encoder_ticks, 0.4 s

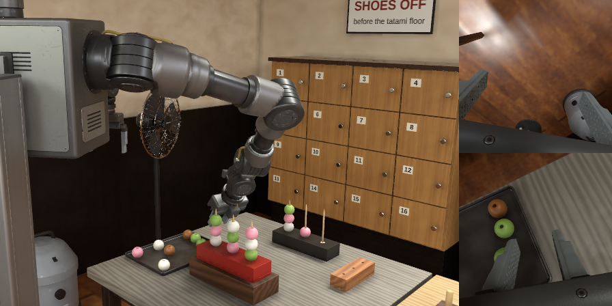R joints 68 55 -121 87 -4 -3 -104, 542 -357 85, 45 40 -80, 66 -75 0, 40. L joints 51 -16 -14 59 4 -113 18, 651 44 276, 0 0 -100, 0 100 0, 110. Torso joints 932. Camera -961 -617 658, 96 14 -23, 15 -99 1
2819,2670,673,3040,2005,2019,863,40,2632,1867,1888,2724,2089,767,2250,110,932

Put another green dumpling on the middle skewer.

2828,2597,664,3014,1978,2074,788,40,2633,1867,1888,2724,2089,767,2250,110,932
